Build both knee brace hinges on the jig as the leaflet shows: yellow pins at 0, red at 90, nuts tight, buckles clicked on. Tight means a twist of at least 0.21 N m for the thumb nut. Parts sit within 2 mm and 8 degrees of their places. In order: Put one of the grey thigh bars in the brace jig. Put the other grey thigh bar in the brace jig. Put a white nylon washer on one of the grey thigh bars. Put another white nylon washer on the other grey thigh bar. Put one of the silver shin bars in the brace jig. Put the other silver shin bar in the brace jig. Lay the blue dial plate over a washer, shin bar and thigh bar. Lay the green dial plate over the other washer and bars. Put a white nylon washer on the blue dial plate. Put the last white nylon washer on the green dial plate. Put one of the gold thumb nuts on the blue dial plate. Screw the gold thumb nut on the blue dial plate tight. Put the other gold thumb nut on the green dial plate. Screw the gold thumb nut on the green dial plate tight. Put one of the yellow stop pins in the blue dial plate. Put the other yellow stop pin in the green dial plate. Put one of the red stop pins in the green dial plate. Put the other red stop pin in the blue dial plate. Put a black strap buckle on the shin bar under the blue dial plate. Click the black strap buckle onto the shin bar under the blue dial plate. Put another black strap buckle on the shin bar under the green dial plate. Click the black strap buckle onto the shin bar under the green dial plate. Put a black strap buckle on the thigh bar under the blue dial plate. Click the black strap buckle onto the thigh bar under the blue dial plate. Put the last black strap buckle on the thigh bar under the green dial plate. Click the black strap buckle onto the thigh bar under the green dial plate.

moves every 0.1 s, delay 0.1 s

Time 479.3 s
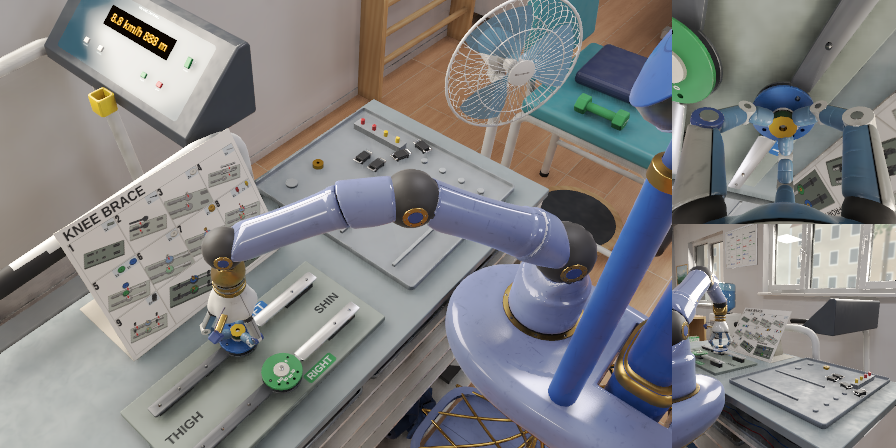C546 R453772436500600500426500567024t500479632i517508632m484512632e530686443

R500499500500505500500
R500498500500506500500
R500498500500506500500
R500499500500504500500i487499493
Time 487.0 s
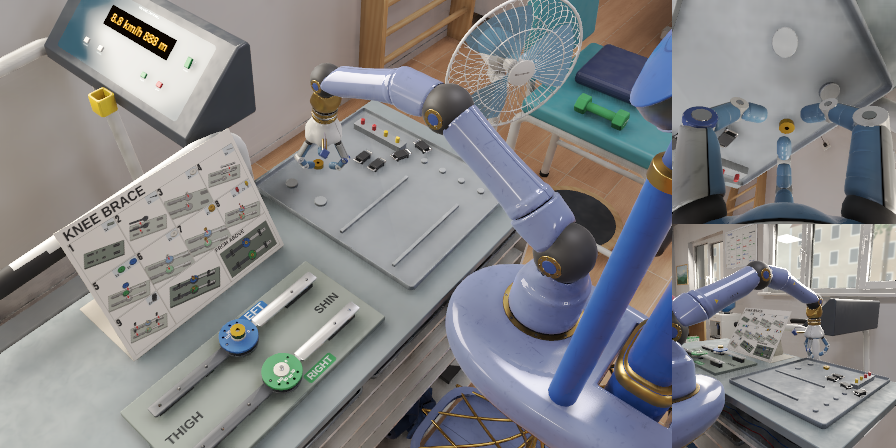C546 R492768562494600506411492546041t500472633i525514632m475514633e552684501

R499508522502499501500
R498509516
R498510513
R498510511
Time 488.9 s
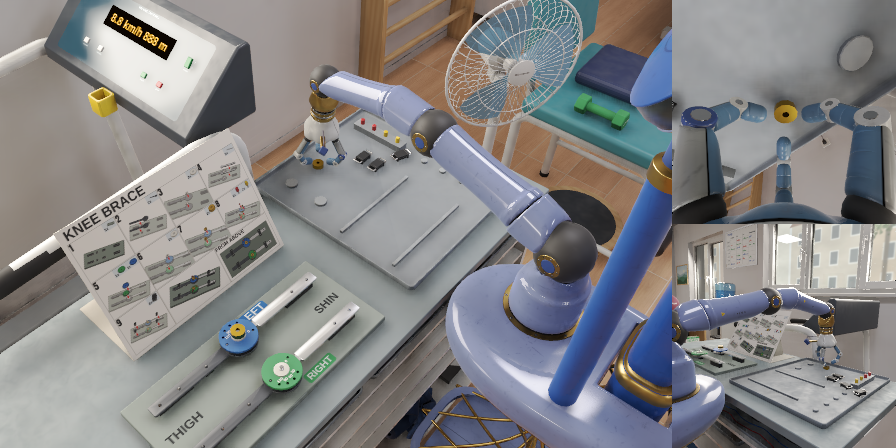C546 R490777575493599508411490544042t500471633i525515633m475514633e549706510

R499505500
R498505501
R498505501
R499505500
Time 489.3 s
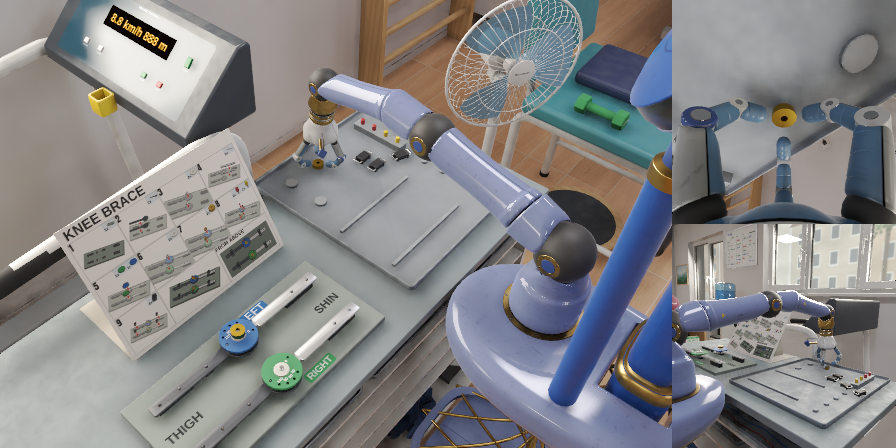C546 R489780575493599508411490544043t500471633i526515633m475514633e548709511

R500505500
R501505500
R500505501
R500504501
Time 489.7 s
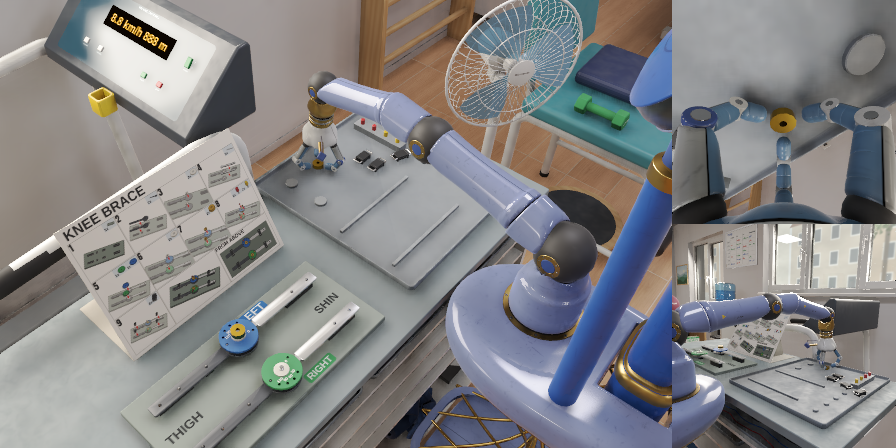C546 R489782575493599508411490544043t500471633i526515633m475514633e548710511

hold
hold
hold
Rt500502500i498499500m501500500
Rt500504499i496498498m504498498
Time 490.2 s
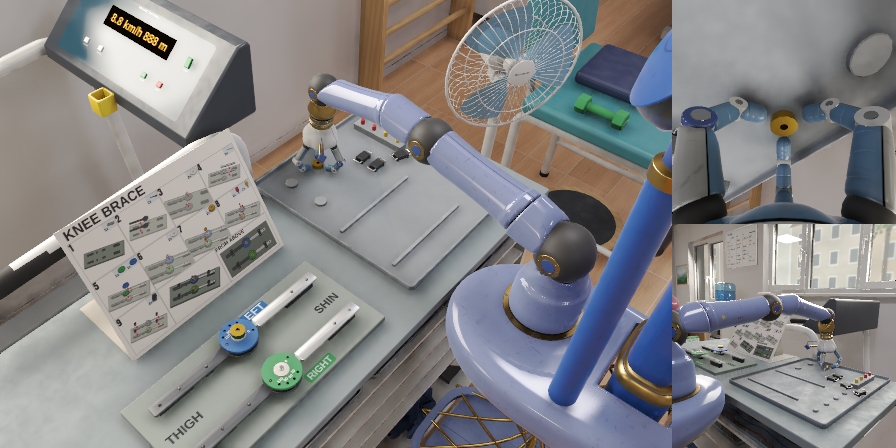C546 R489783576493599508411490544043t500471633i525515633m475514633e548711511

Rt500503500i498499500m502499500
Rt500501499i498499499m502499499
Rt500504498i494496497m506497497
Rt500499500i500499500m501500500
Rt500503499i496497498m505497498
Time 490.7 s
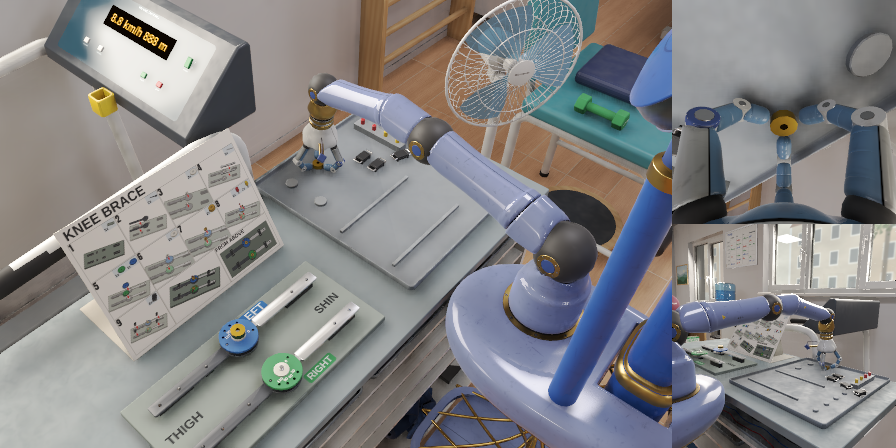C546 R489783576493599508411490544034t500475631i522513631m478513631e548711511

Rt500499501i502501502m498501502
Rt500502500i498499500m502499500
Rt500499501i502501502m498501502
hold
R501500499t500499501m498501501
R502500498499500499500
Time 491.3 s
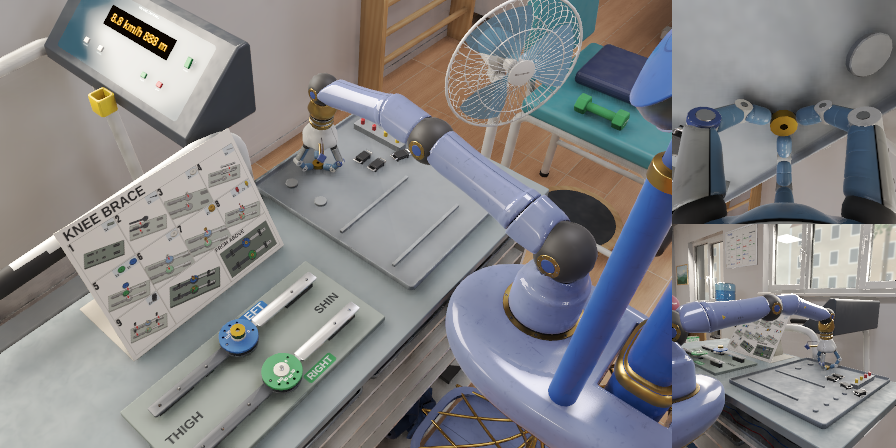C546 R489783576493599508411490544032t500475632i521512632m480512632e548711511

R503499497498500499500
R503500496498500499500
R504500496498500498500
R504501496
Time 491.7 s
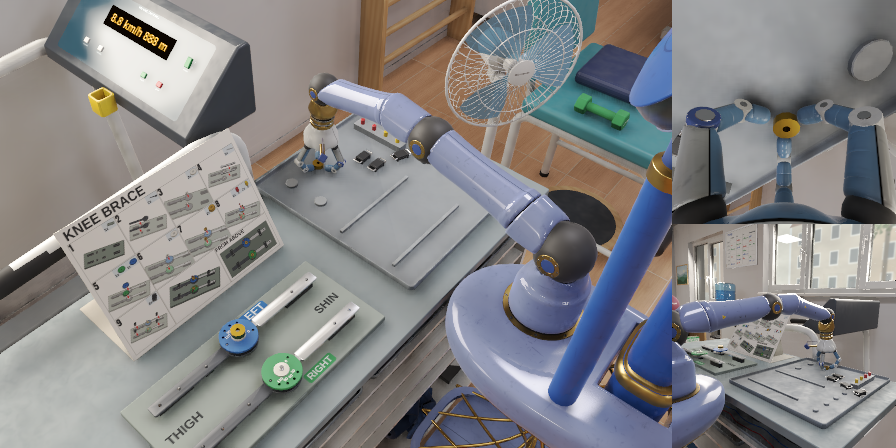C546 R490783574494600506411492544034t500475633i521512632m478513633e548710511

R504501496498500498500
R505500496
R504501496498500498500
R504499496
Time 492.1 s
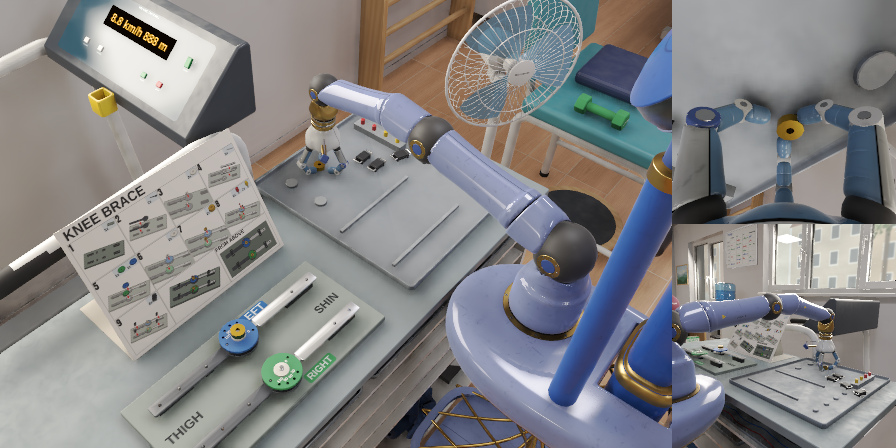C546 R492784573497600503411496545034t500475633i522512632m478513633e548710511

R504500496498500499500
R504500496498500499500
R503500497499500498500
R502500498
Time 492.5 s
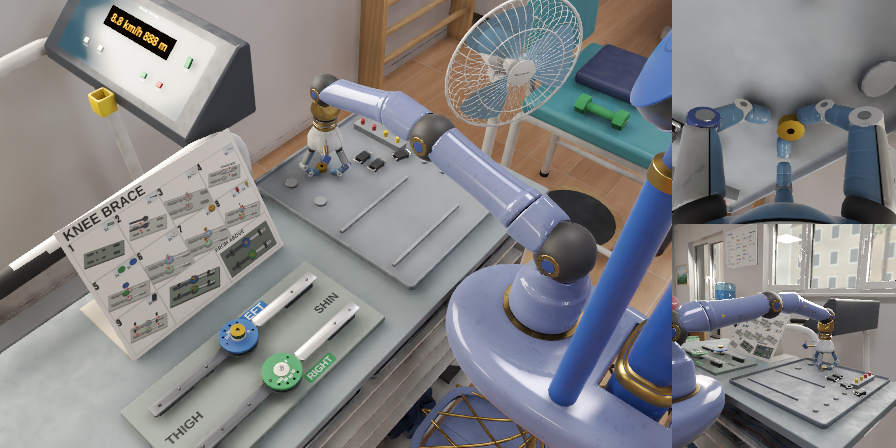C546 R494784571499600501411499545034t500475633i522512632m478513633e549709511

hold
R501499500499500500500
hold
hold
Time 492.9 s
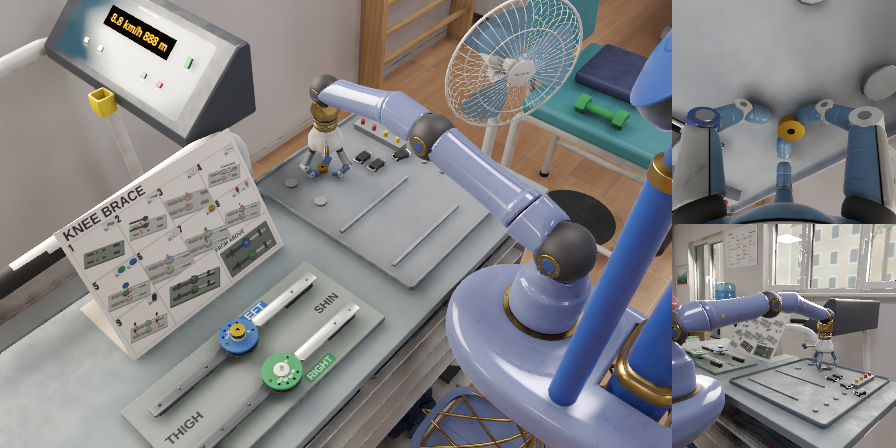C546 R494784571500600500411500545034t500475633i522512632m478513633e549709511

R500500500
hold
hold
R500500500500499500500
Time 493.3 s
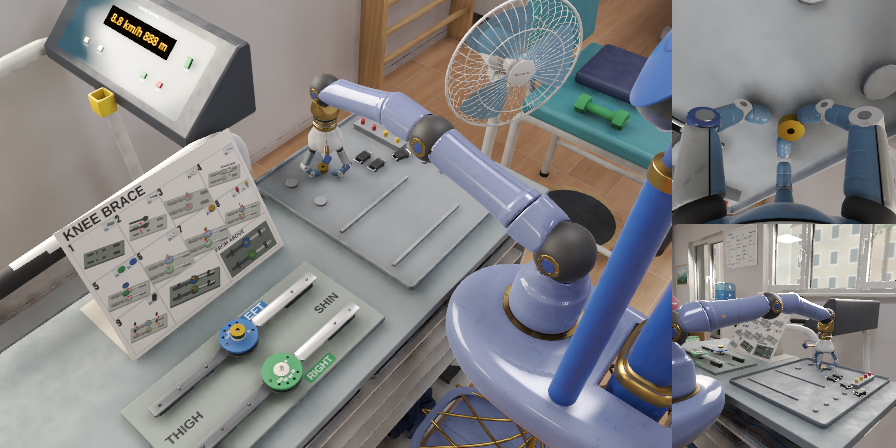C546 R494784571500600500411500545034t500475633i522512632m478513633e549710511

R499500501500498500500t500498500i501501500m498501500
R499500501500496500500
R498500501500494500500i501501500m499501500
R498500501500492500500
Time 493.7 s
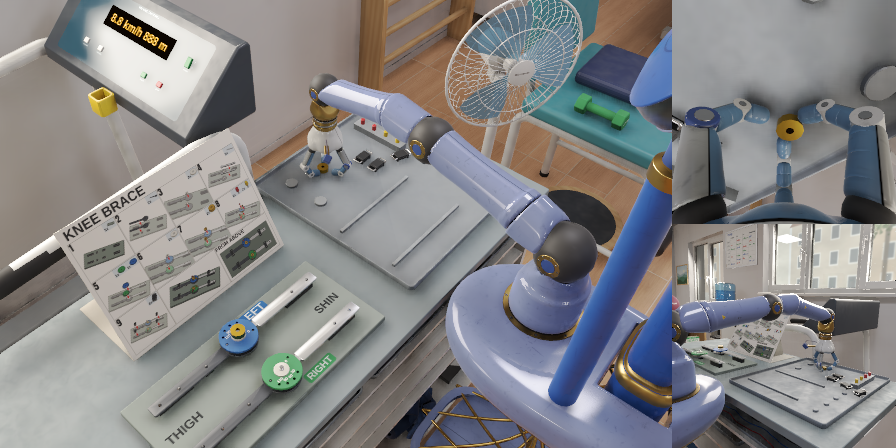C546 R494784571500600500409500542036t500474633i522513633m477513633e548711511

R498501501500490500500
R498501501500490500500
R499500501500490500500
R499501501500492500500
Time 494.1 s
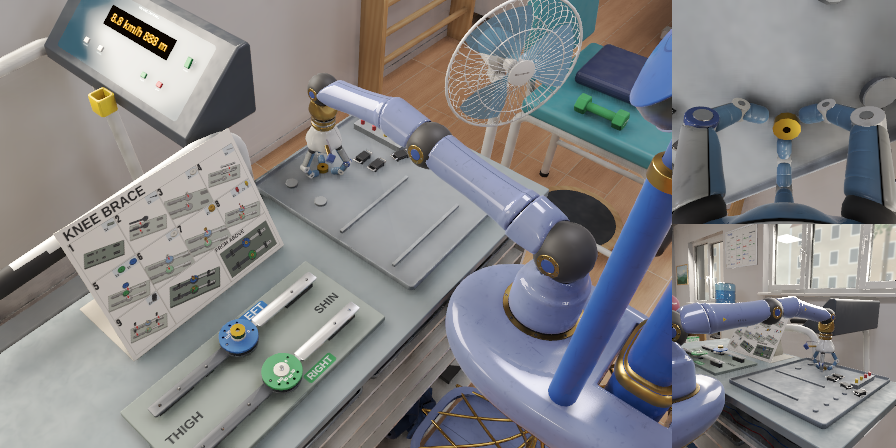C546 R493784571500600500404500529037t500473633i523513633m477514633e548715512

R499500501500494500500
hold
hold
hold
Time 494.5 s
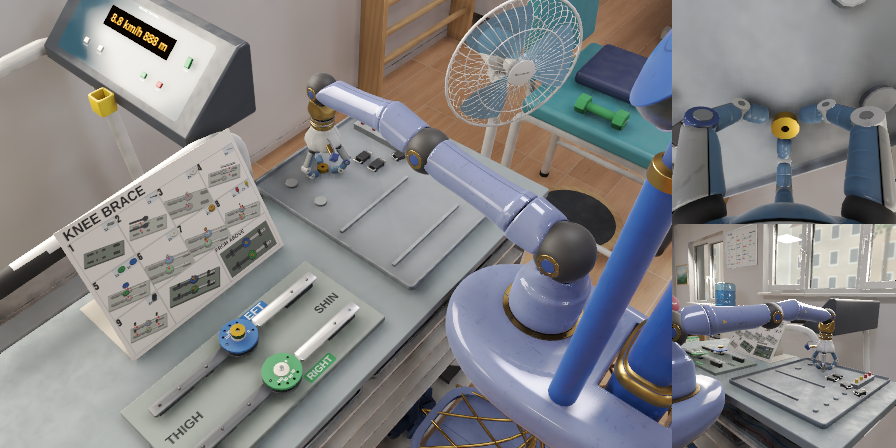C546 R492784572500600500402500520037t500473633i523513632m477514632e547718512

R500500499t500501500i499500500m501499500
R499499499t500504500i498499500m502498500
Rt500506500i496498500m504497500
Ri496497500m504498500
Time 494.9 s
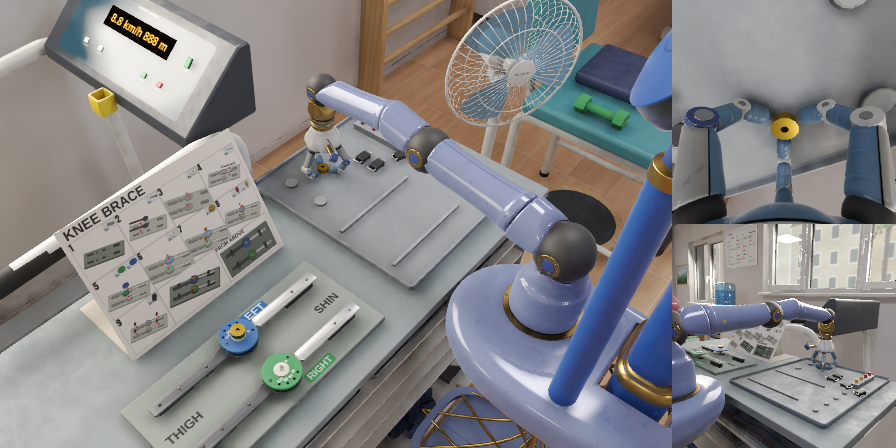C546 R492784572500600500402500520035t500474633i522513632m478513632e547718512

Rt500503500i496497500m504498500
Rt500503500i496497500m504498500
Rt500498500i499500500m501500500
Rt500500499i497499498m503498498
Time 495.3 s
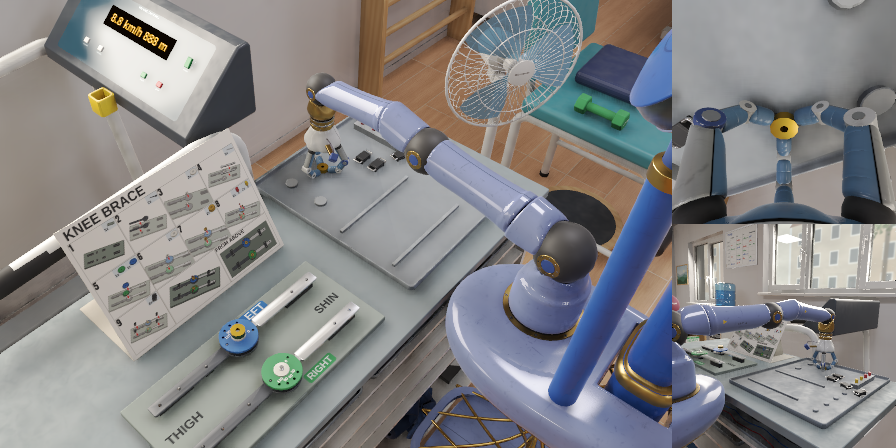C546 R492784572500600500402500520026t500479633i518510633m481511633e547718512

Rt500502497i495497496m505497496
hold
Rt500504498i494497497m506497497
hold
Rt500503499
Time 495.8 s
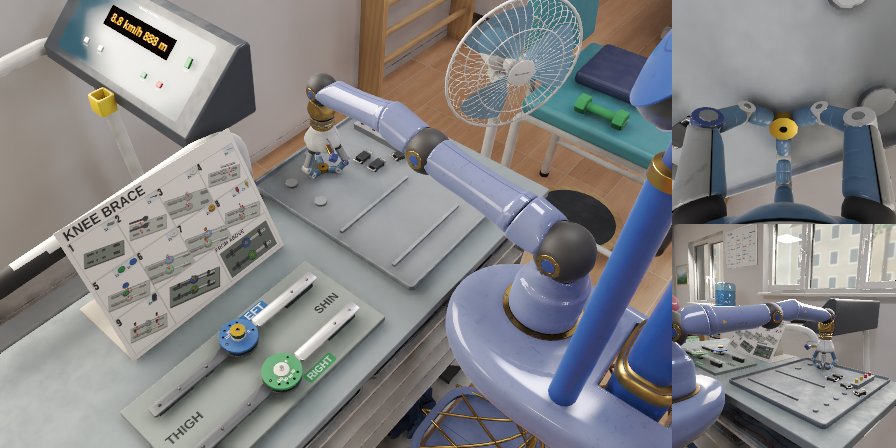C546 R492784572500600500402500520025t500479632i517510632m482510632e547718512

hold
hold
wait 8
R500498499
R501496499
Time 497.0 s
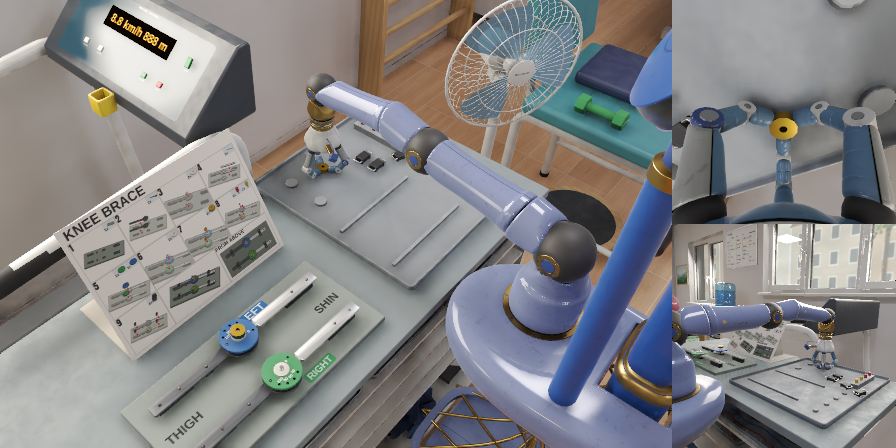C546 R492784572500600500402500520025t500479632i517510632m482510632e547718512

R501494499
R501492499
R502490498
R503487496
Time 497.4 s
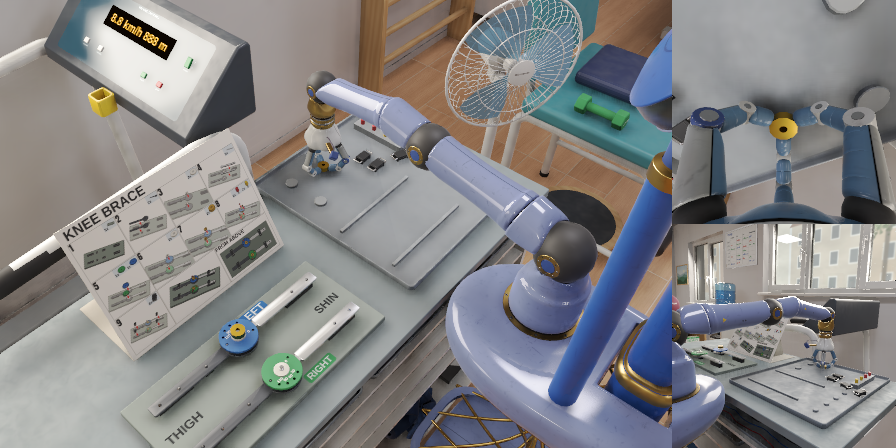C546 R492782571500600500402500520025t500479632i517510632m482510632e548715511

R503483495
R503481492
R503482486
R504483480
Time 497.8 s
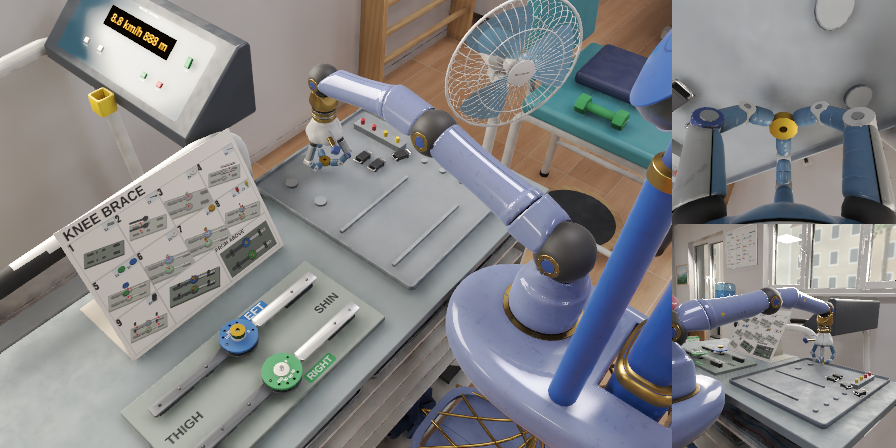C546 R494775569500600500402500520025t500479632i517510632m482510632e549704510

R504485473
R505488467500500500500
R506490464
R506490462
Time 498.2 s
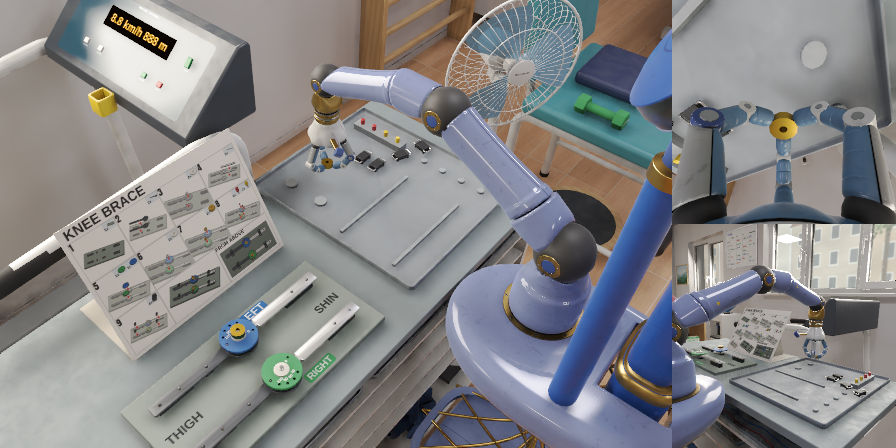C546 R495769558500600500402500520025t500479632i517510632m482510632e552685503

R506489461
R506489461
R506490462
R505491461
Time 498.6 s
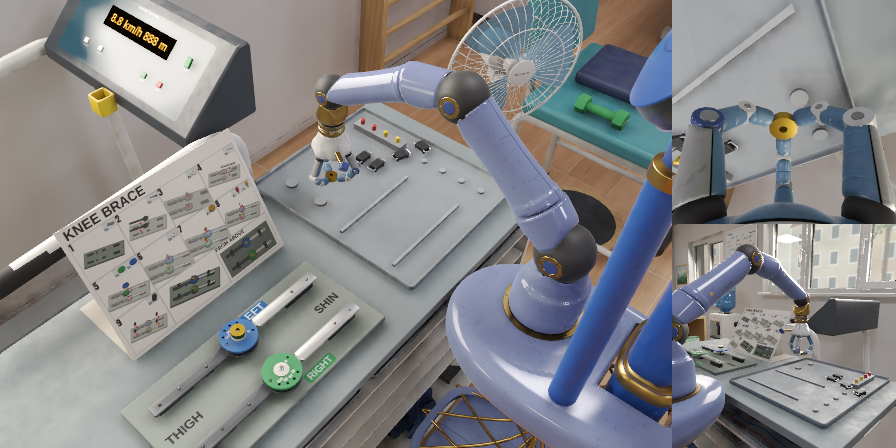C546 R498765541500600501402499520025t500479632i517510632m482510632e557671493

R504491461
R502492460
R499494459499501500500
R496496459499502500500
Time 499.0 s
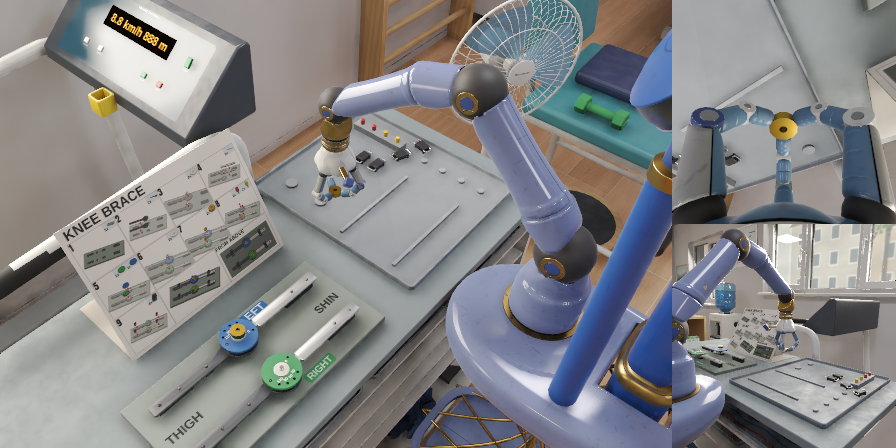C546 R500761524500600501402500520025t500479632i517510632m482510632e560662483

R493498458499502499500
R490499457499502499500
R489500456500502500500
R491500455500502500500
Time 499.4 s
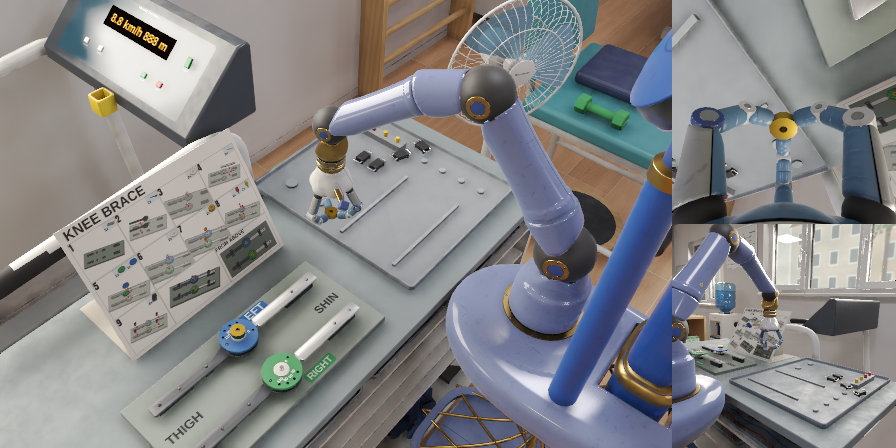C546 R497761505500600500403500523025t500479632i517509632m482510632e561658474

R492499455499502500500
R491498456499502500500
R491498456500502500500
R490498456500502500500
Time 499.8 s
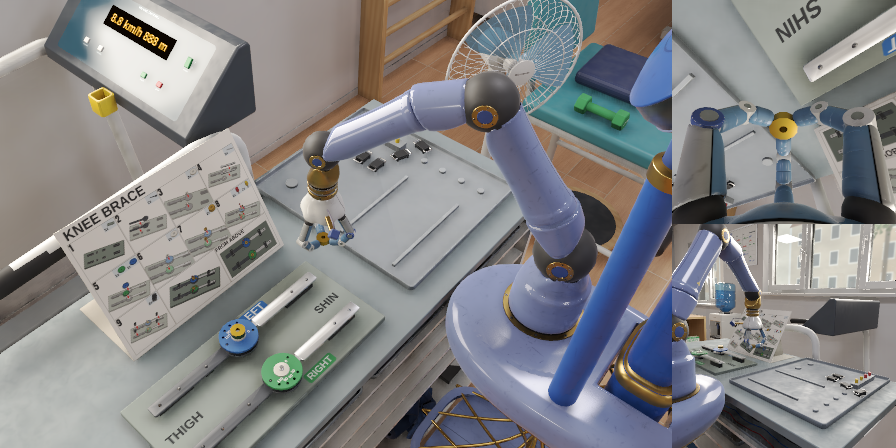C546 R493760485500600500403500526025t500479632i517509632m482510632e560656466

R489498456499503500500
R489499457
R489499457499502500500
R490499457500502500500
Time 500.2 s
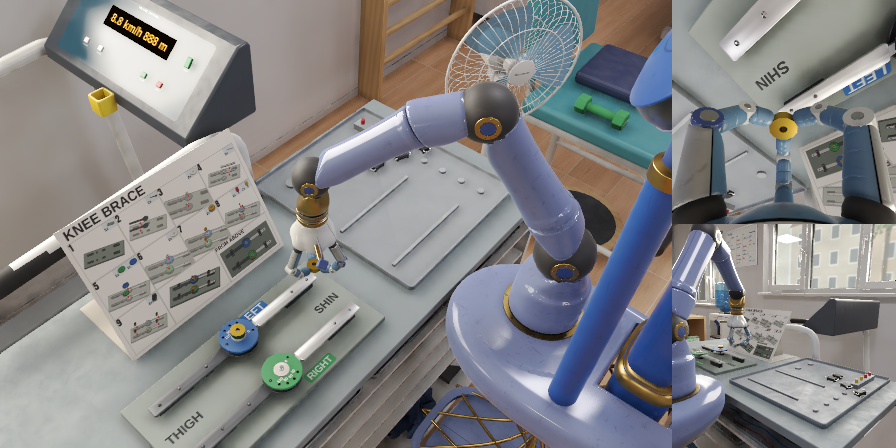C546 R489760466500600500404500529025t500479632i517509632m482510632e558656459

R490499456500502500500
R490499456500502500500
R490499458499502500500
R491500461499502500500i495498498m506499498
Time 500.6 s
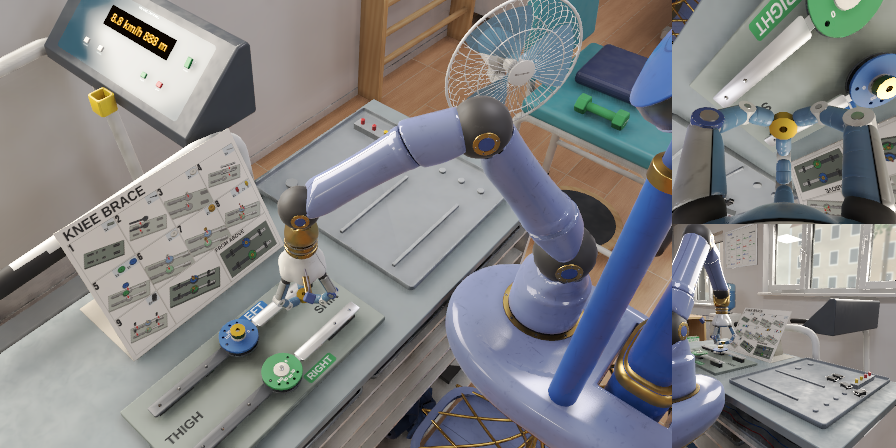C546 R484759447500600500405500533025t500479632i517509632m482510632e555658452

R491502465
R490504468500501501500
R489504472
R490504474
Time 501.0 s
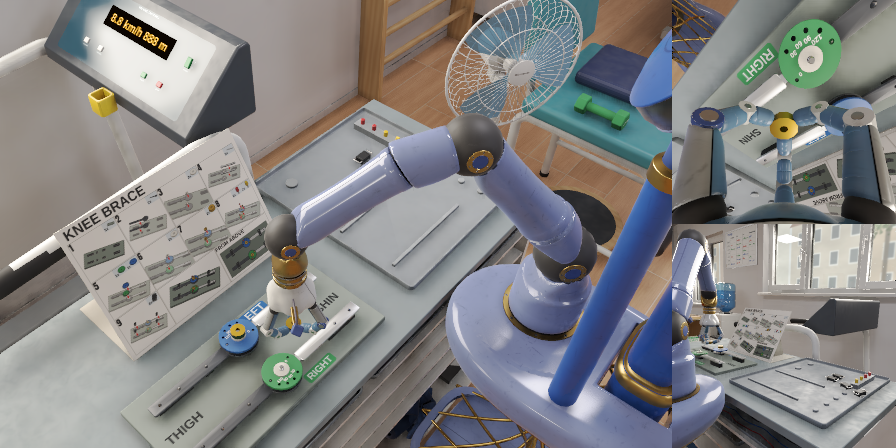C546 R480760431500600500406500535025t500479632i518510632m483511632e550661445

R491505476
R492506478
R494508483i494498497m505497497
R496508489
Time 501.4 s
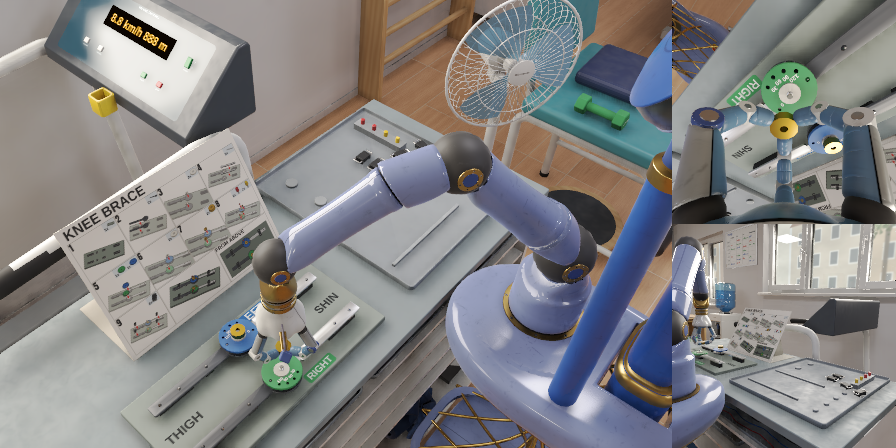C546 R476763420500600500406500535025t500479632i518510632m483511632e546666440

R498509495
R499509498
R500507500
R500504500
